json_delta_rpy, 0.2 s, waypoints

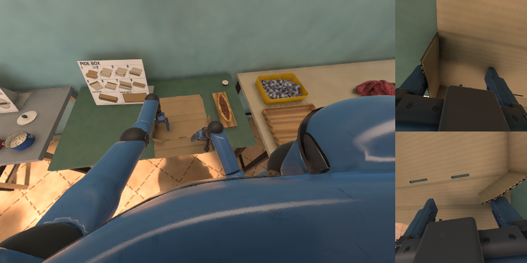R 422 -144 38, 26 25 -93, -18 -94 -30, 94. L 588 85 19, -29 8 -95, -20 -98 -3, 93. Base. Camera 87 -20 800, 46 -15 -88, -31 -95 0

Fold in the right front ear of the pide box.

{"right": {"position": {"x": 7.0, "y": 1.8, "z": -2.6}, "rotation": {"roll": -1.5, "pitch": 0.2, "yaw": 0.3}}, "left": {"position": {"x": -4.6, "y": 2.1, "z": -14.0}, "rotation": {"roll": 2.5, "pitch": 0.1, "yaw": 0.4}, "grip": 1.00}, "base": {"forward": -0.3, "left": 0.1, "turn_left": 0.0}}
